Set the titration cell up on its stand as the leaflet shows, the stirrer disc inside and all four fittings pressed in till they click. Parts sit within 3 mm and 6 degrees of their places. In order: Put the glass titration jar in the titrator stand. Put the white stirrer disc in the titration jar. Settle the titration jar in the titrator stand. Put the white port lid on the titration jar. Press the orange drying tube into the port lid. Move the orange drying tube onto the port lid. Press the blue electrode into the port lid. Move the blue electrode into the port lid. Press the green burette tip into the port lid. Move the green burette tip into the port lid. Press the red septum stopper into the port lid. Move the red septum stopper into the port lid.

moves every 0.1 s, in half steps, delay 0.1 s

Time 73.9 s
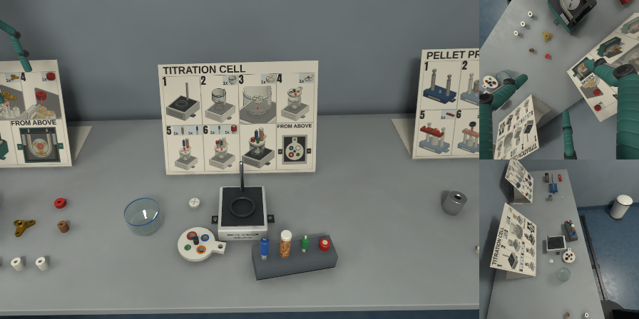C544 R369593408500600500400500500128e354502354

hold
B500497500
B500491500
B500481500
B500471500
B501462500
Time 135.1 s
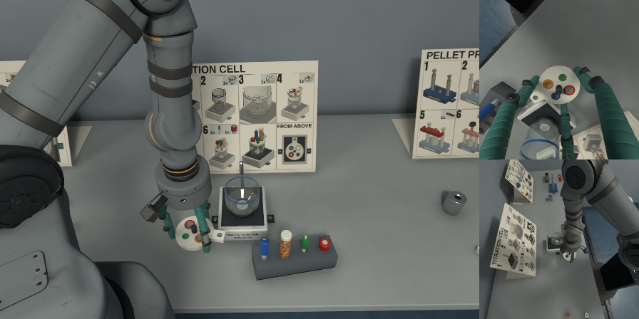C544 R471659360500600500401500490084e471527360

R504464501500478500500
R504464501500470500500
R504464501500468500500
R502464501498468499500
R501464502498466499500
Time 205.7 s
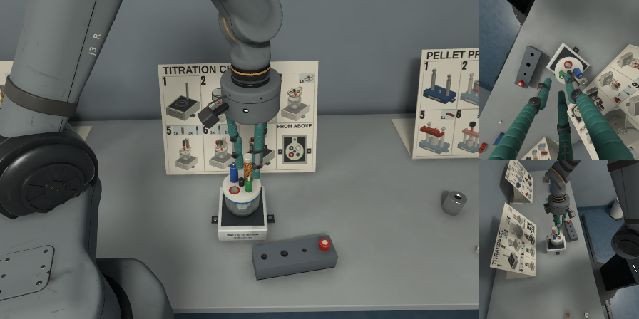C544 R503621373500600500401500516036e473505346

R538522475500466500500
R538524473500466500500
R538526473498466499500
R540526474498466499500
R540524476500468500500
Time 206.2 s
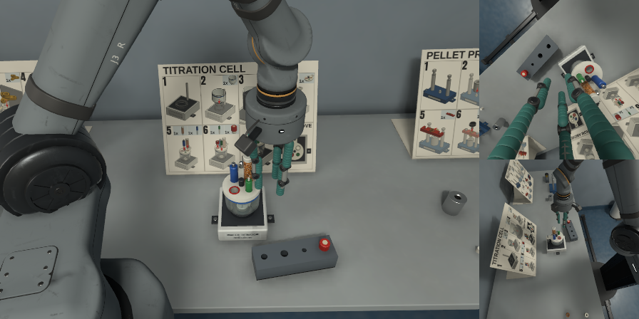C544 R514627366500600500401500484036e482508345

R538526475500468500500
R538526473501466498500
R538526473501466498500
R540526474500466500500
R540526474500466500500
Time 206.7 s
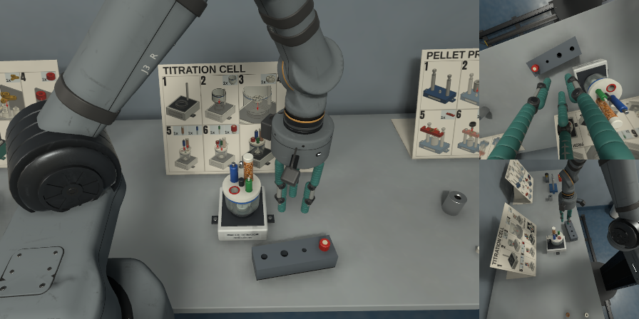C544 R524635359500600500411500454036e493512343

R542526474500466500500
R542524474501468498500
R540524476501468498500
R537526477500468500500
R532528482500472500500
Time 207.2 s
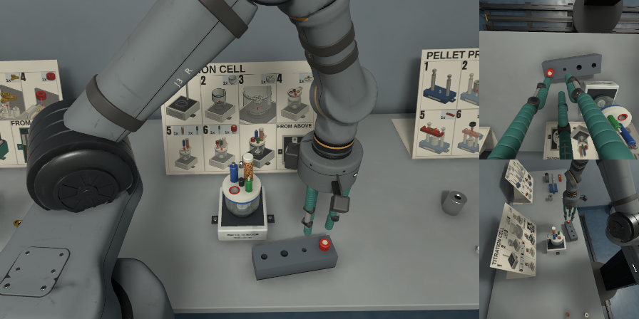C544 R536642352500600500430500428036e506517340

R525532486501480498500
R512532493501490498500
R503532497
R498534499
R498536499
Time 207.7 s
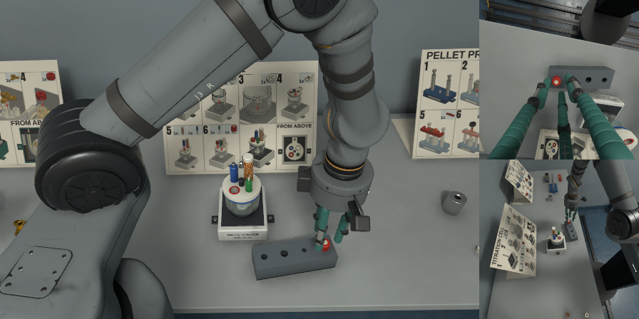C544 R540650349500600500440500420036e514524339

R498532499
R498526499
R500518500
R500510500
R500506500
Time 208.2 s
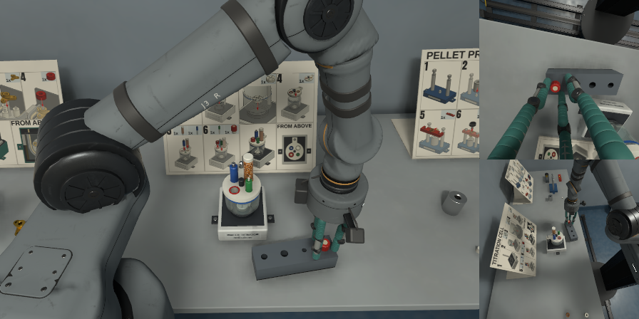C544 R540658349500600500440500420036e517530341

hold
hold
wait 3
R502500501
hold
hold
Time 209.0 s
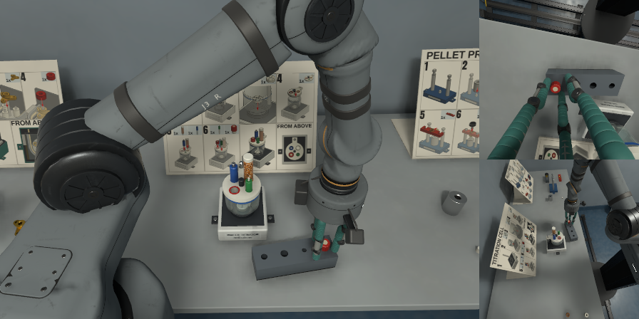C544 R540658349500600500440500420036e517531341

hold
R500500500500500500481
hold
hold
hold
hold
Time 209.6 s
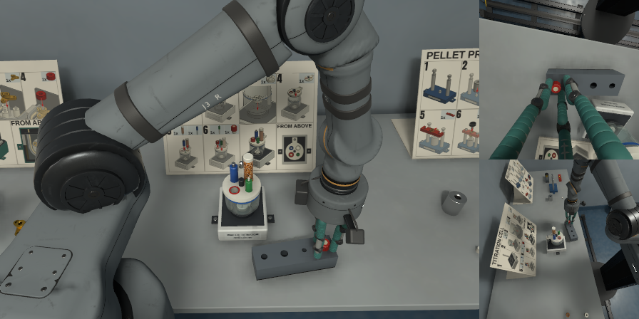C544 R540658349500600500440500420027e517531341

hold
hold
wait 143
R501498498
R501494498
R500490500
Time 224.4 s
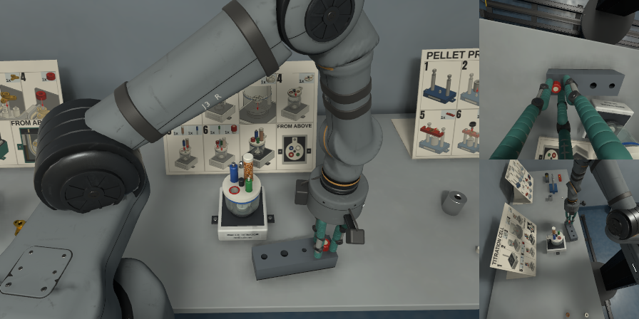C544 R540658349500600500440500420027e517530341

R498486499
R498484501
R499482502
R499482502
R500484500
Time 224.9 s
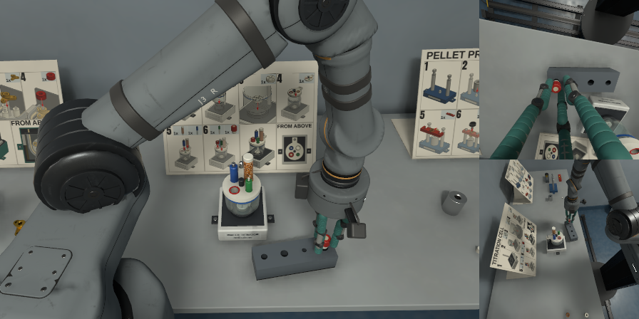C544 R540654350500600500440500420027e515527340

R500488500
R500494500
R500498500
hold
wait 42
R493496502
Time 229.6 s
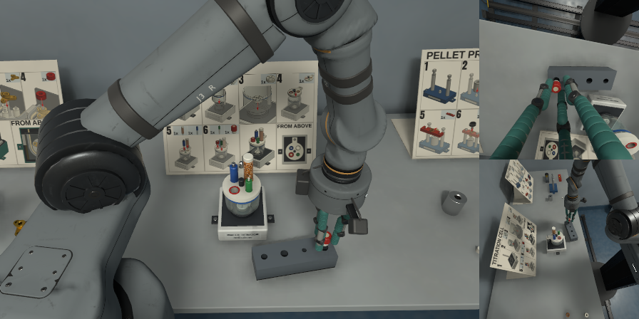C544 R540651350500600500440500420027e514525340

R486492505
R473484507
R459478512
R446474514
R438470514
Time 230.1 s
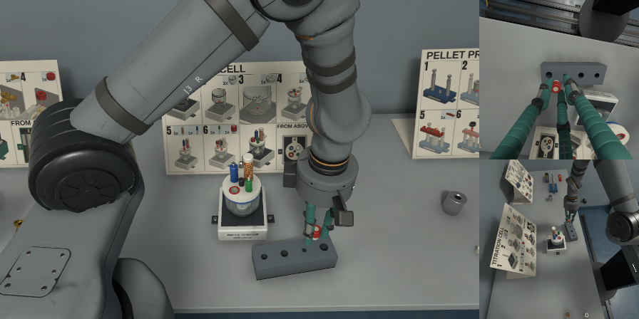C544 R533648352500600500439501420027e509522341

R438468516
R438468516
R438468516
R438470516
R438470516
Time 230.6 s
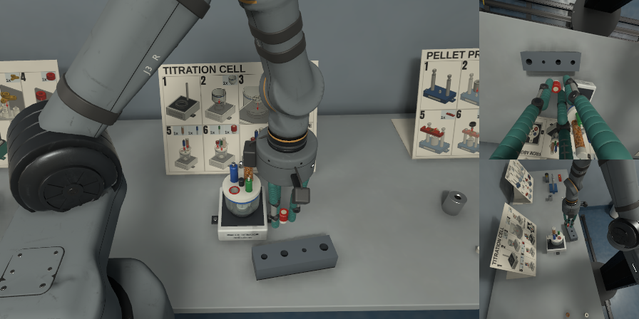C544 R516639356501600500440501420027e494513343

R438470516
R440468517
R441470519e438482498
R453480522
R467490524
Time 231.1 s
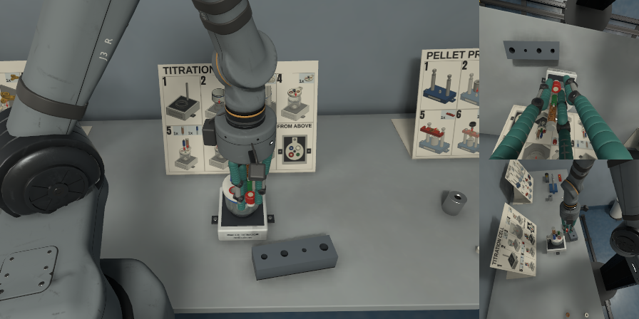C544 R499631361501600500440501420027e477506343

R481500526
R486506527
R488508528
R488506528
R489504526
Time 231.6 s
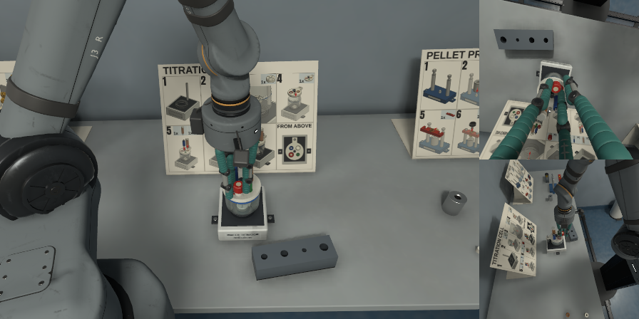C544 R494631368500600500439500420027e472506347

R492504523
R493504517
R495502509
hold
R500500500
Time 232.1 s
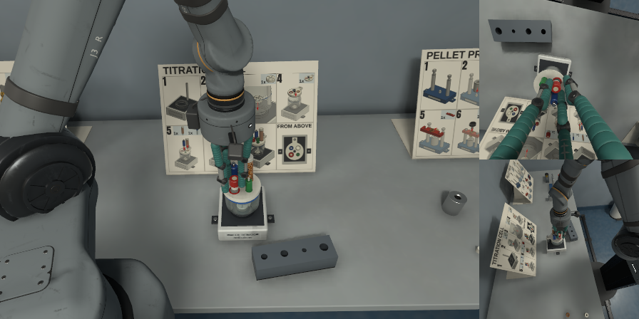C544 R492632373500600500440500420027e471508350

hold
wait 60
R500502500
R498504499
R498504499
R500504500
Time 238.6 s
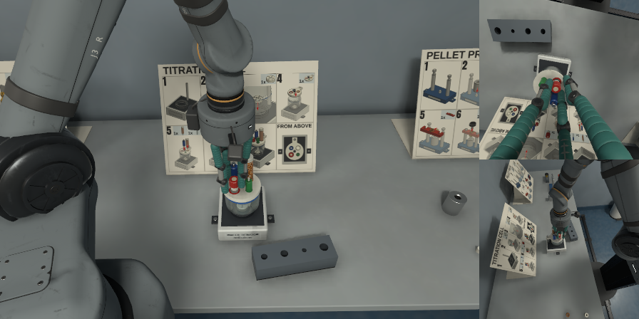C544 R492632373500600500440500420027e471508350

R499504502
hold
R500502500
hold
hold
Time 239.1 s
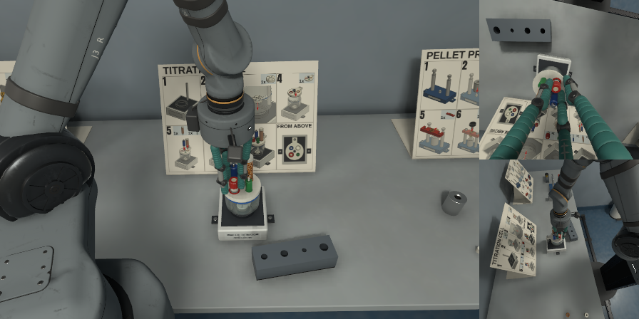C544 R492633373500600500440500420027e472509351

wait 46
R500502500
R498502499
R498504499
R500504500
R500504500
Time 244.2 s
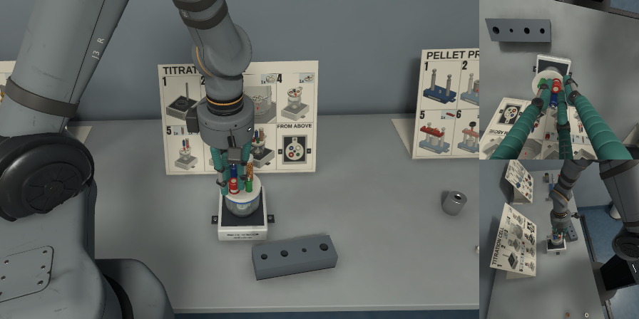C544 R492634372500600500440500420027e472509351

R500504500
R500504500
hold
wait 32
R500502500
R500504500
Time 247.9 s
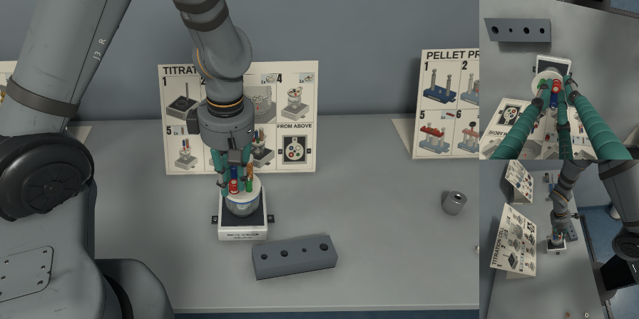C544 R492635373500600500440500420027e472509351

R499504498
R499504498
R500506500
R500506500
R500506500
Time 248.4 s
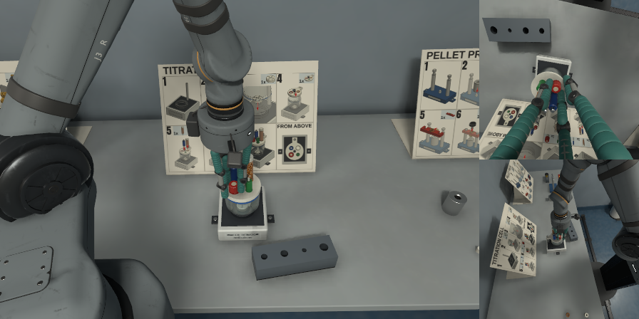C544 R492636372500600500440500420027e473510352

R500506500
R500506500
R500506500
R500510500
R500512500
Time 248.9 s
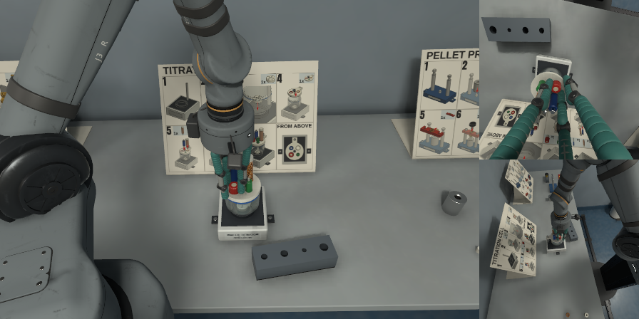C544 R492637372500600501440501420027e473511352

hold
R500514500
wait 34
R499510502
R499508502
R499504502
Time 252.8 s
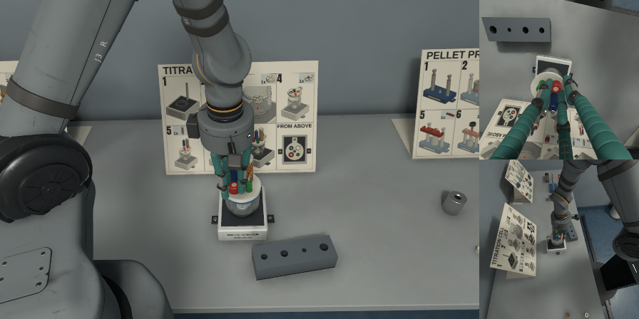C544 R492637372501600501440501420027e473511352

R499502502
R499498502
R498496501
hold
R500496500
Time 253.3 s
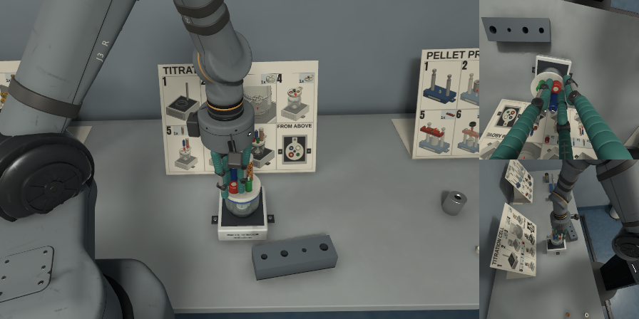C544 R492636373500600500439500420027e473511352

hold
hold
hold
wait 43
R501500498
hold
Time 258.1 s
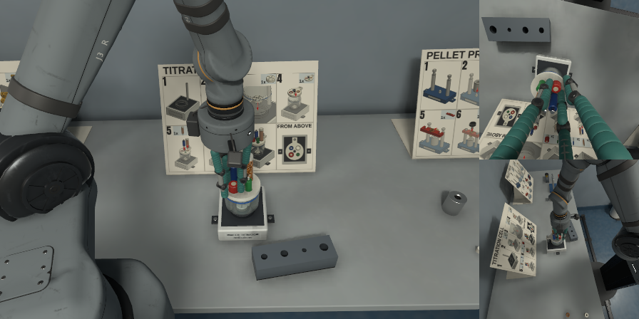C544 R492636373500600500440500420027e473510352

R501502498
R500504500
R500504500
hold
hold
